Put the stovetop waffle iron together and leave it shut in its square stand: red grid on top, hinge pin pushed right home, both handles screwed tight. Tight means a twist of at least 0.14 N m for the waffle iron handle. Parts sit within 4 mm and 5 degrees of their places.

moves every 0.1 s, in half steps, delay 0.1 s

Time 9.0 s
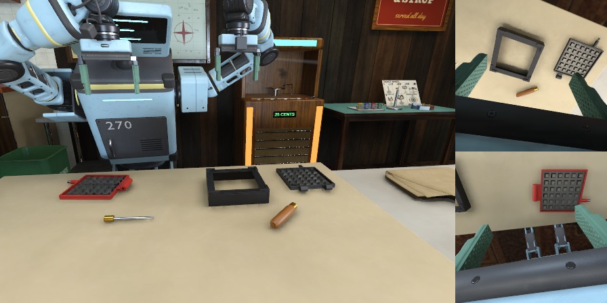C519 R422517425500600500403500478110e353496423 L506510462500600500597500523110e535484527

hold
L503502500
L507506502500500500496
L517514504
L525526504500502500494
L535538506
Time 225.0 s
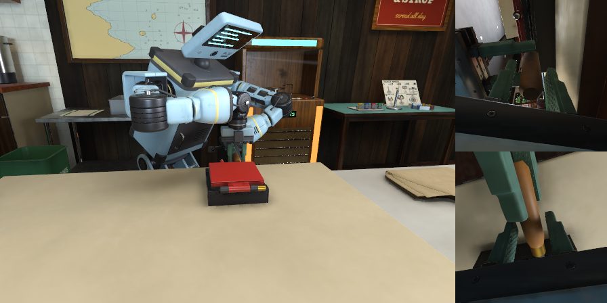C519 R507583469500600500599500510038e447528421 L507580474511500401534594504038e563543554

L500500500492500582500
L501500501490500592500
L500500500490500592500
L499500501489500590500
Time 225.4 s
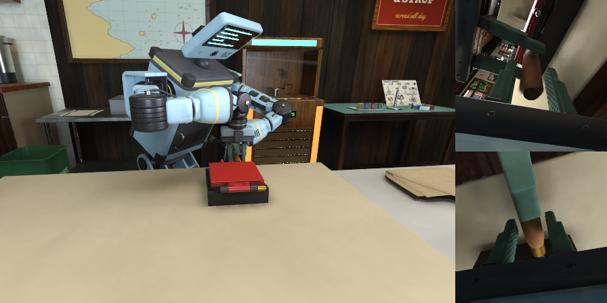C519 R507583469500600500599500510038e447528421 L507580474511501401483598499038e565554562

L500500500490500589500
L500500500490500589500
L500500500491500586500
L500502500491500583500
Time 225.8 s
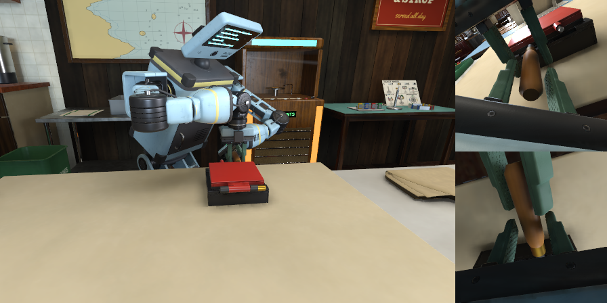C519 R507583469500600500599500510038e447528421 L507580474511501401419558491038e564567572

L501502501491500583500
L500500500491500583500
L500498500489500582500
L500500500491500580500
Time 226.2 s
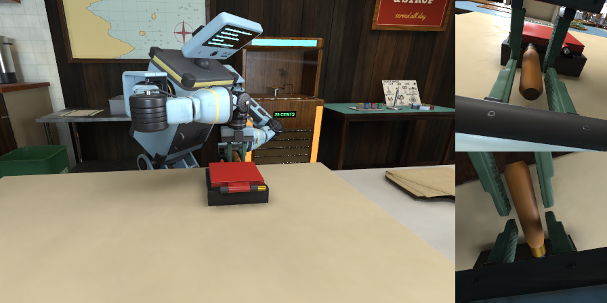C519 R507583469500600500599500510038e447528421 L507580474511501401401497489038e559579580

L499500501492500582500
L499500501491500583500
L500500500491500583500
L500500500492500582500
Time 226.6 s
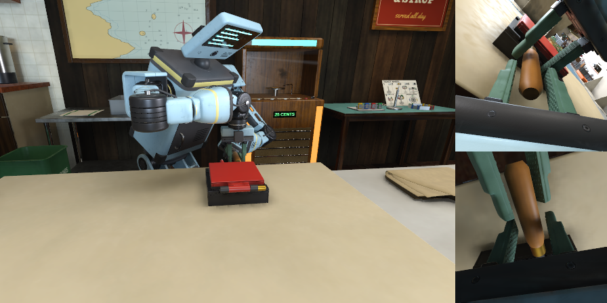C519 R507583469500600500599500510038e447528421 L507580474510500401422438492038e550589588

L500500500492500582500
L500500500492500566500
L499500501497500532500
hold
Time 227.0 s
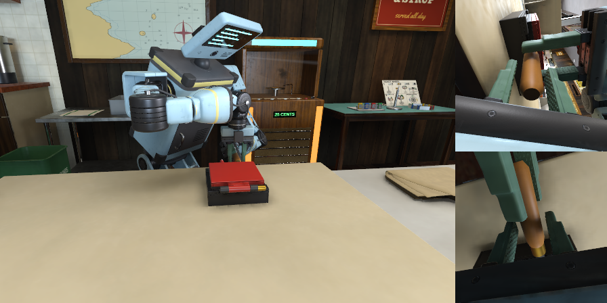C519 R507583469500600500599500510038e447528421 L507580474510500400465406496038e540598593

hold
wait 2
L501500499500500500497
hold
L500500500
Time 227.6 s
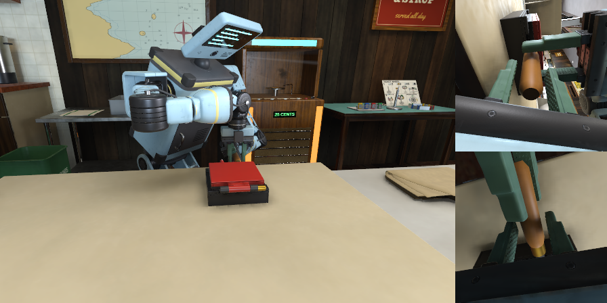C519 R507583469500600500599500510038e447528421 L507580474510500400466406496035e540598594

L499500501500500500497
hold
L500500500500500500497
hold
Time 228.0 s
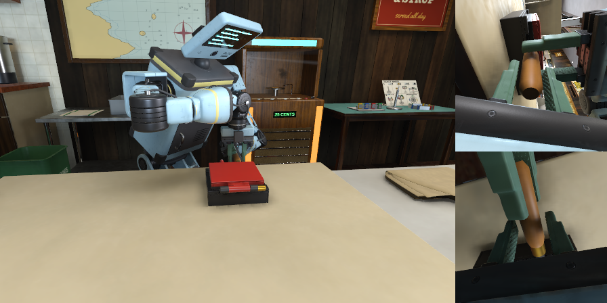C519 R507583469500600500599500510038e447528421 L507580475510500400466406496029e540598594

L500500500500500500497
hold
L500500500500500500497
hold
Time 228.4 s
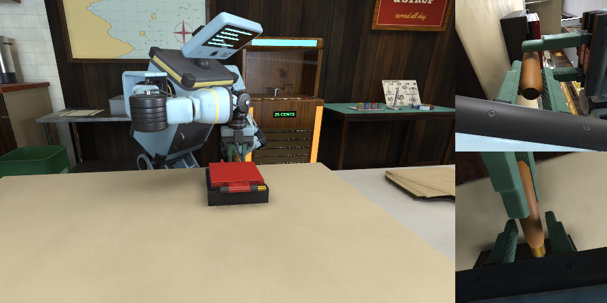C519 R507583469500600500599500510038e447528421 L507580475510500400466406496024e540598594

L500500500500500500497
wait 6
L500500500500500484500
L500500500504500453500
L500500500507500430500
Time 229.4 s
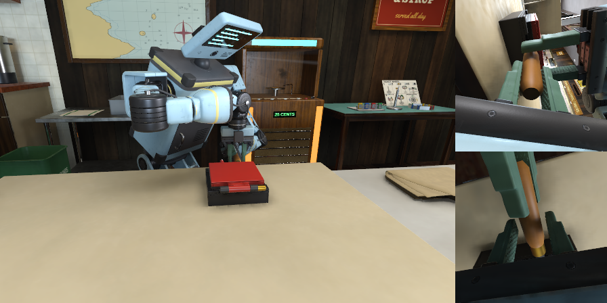C519 R507583469500600500599500510038e447528421 L507580475510500400461408496024e541598593

L500500500507500424500
L500500500507500424500
L500500500507500424500
L500500500507500424500
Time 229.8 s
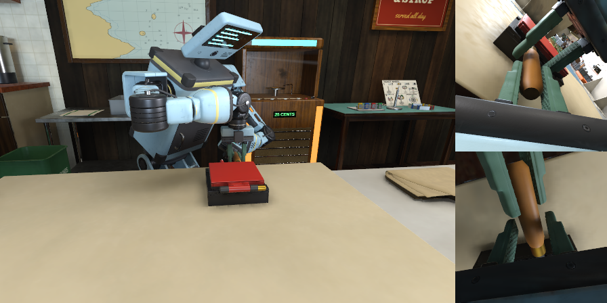C519 R507583469500600500599500510038e447528421 L507580475510501401418443491024e550590588

L500500500506502422500
L500500500506502422500
L500500500507500424500
L500500500509500423500
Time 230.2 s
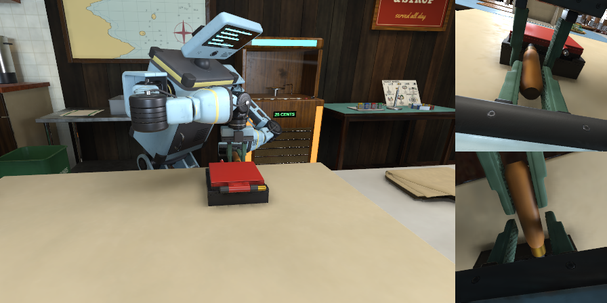C519 R507583469500600500599500510038e447528421 L507580475511500401401507489024e557582582

L501500499509502423500
L500500500507502424500
L500500500507502424500
L500500500507502424500
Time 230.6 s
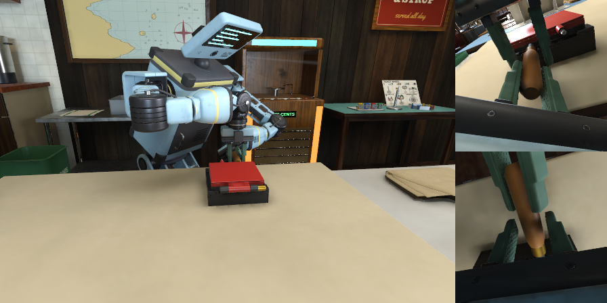C519 R507583469500600500599500510038e447528421 L507580474511501401417556491024e562573576

L500500500507500424500
L500500500509500423500
L500500500509500423500
L500500500507500430500
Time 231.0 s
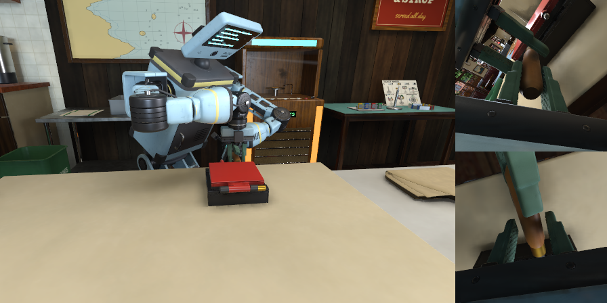C519 R507583469500600500599500510038e447528421 L507580474512500401470595497024e565563569

L500500500506502441500
L499500499506502449500
L499500499505500461500
L500500500503500470500
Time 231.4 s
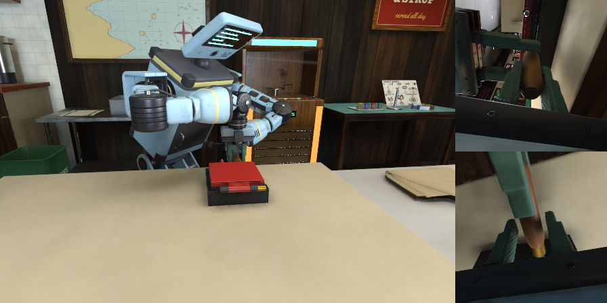C519 R507583469500600500599500510038e447528421 L507580474511500401514599502024e565554563

L500500500503500473500
L500500500503500476500
L500500500501500483500
hold
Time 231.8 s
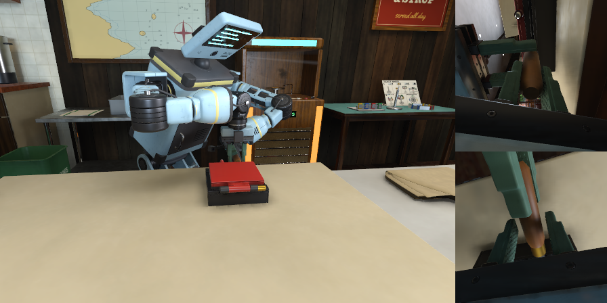C519 R507583469500600500599500510038e447528421 L507580474512500401533594504024e564545556

hold
L500500500500502500514e498484491
Le499484493
L499500499500500500500
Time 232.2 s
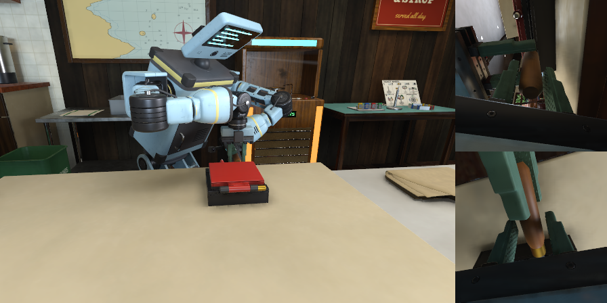C519 R507583469500600500599500510038e447528421 L507580474511500401535594503038e563542554

hold
hold
L500500500500500500497
hold
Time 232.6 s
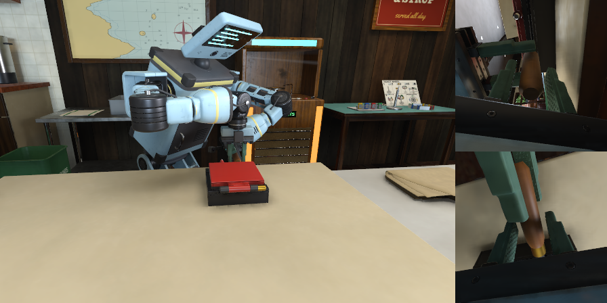C519 R507583469500600500599500510038e447528421 L507580474511500401534594504038e563542553

L500500500500500500497
hold
L500500500500500500497
hold
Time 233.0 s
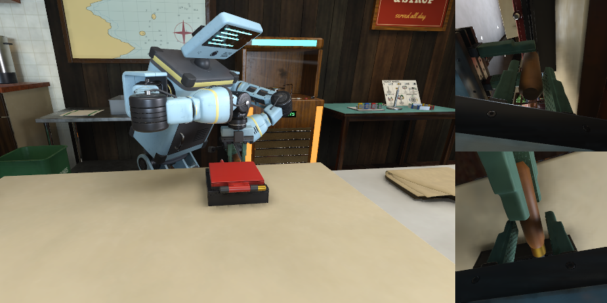C519 R507583469500600500599500510038e447528421 L507580474511500401534594504029e563542553

L501500501500500500497
hold
L500500500500500500497
hold
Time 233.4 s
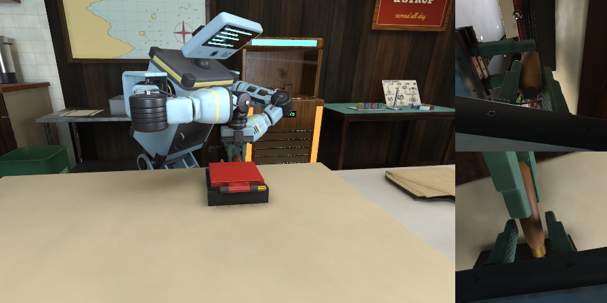C519 R507583469500600500599500510038e447528421 L507580474511500401534594504024e563542553

L500500500500500500497
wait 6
L500500500500500500514
hold
hold
hold
hold
hold
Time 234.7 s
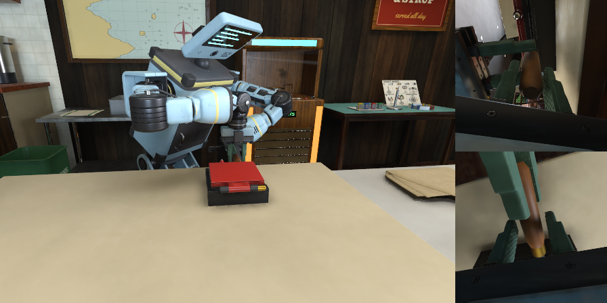C519 R507583469500600500599500510038e447528421 L507580474511500401534594504038e563541553

hold
hold
L500500500498500513500
L500500500496500549500
L500500500492500579500
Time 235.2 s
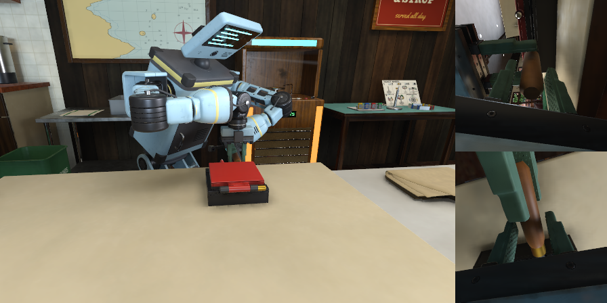C519 R507583469500600500599500510038e447528421 L507580474511500401531595503038e563542554

L501500501490500589500
L500500500490500589500
L500500500490500589500
L500500500489500587500
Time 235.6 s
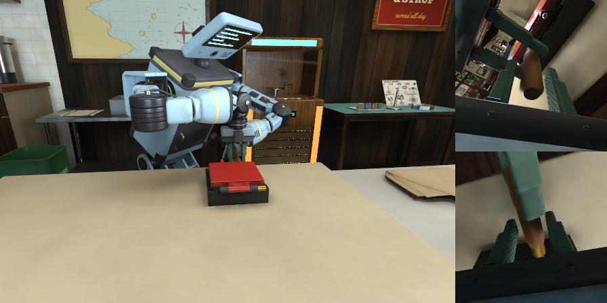C519 R507583469500600500599500510038e447528421 L507580474511501401467594497038e565555564

L500502500489500587500
L500500500490500589500
L501500501490500589500
L499500501491500586500
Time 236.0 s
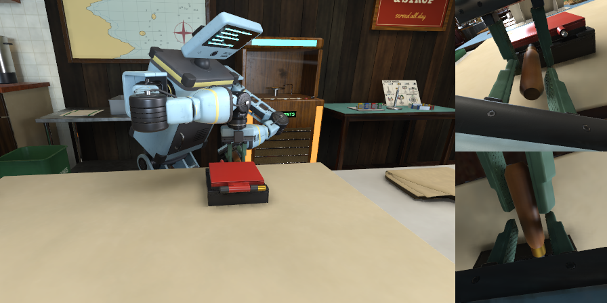C519 R507583469500600500599500510038e447528421 L507580474511501401411545490038e563569573

L499500501491500583500
L500500500489500582500
L500500500489500582500
L500500500491500583500
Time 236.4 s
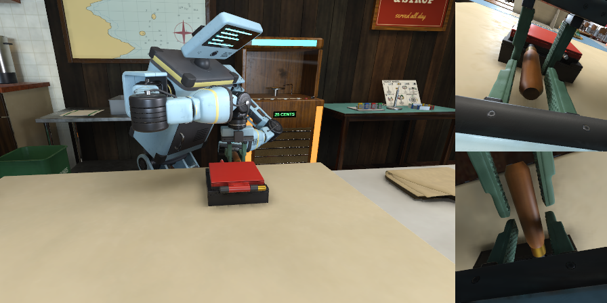C519 R507583469500600500599500510038e447528421 L507580474511500401402481489038e558581582

L500500500492500582500
L500500500492500582500
L500500500491500583500
L499500501489500582500
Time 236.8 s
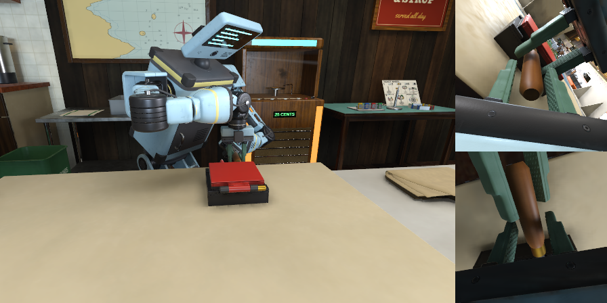C519 R507583469500600500599500510038e447528421 L507580474511501401433426492038e549591588

L500500500493498565500
L500500500497498532500
hold
hold
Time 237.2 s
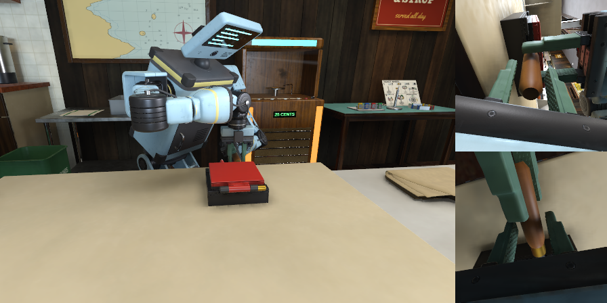C519 R507583469500600500599500510038e447528421 L507580474511500401466406496038e541597593

hold
hold
L500500500500500500497
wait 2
L500500500500500500497
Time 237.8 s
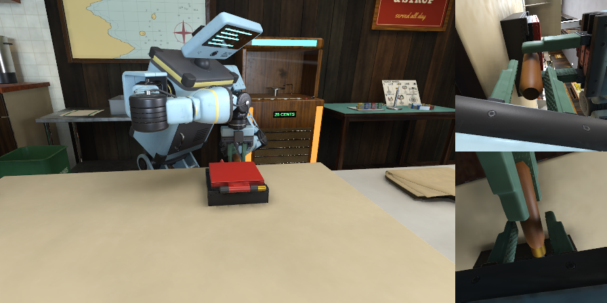C519 R507583469500600500599500510038e447528421 L507580474511500401466406496035e541597593

hold
L500500500500500500497
hold
L500500500500500500497
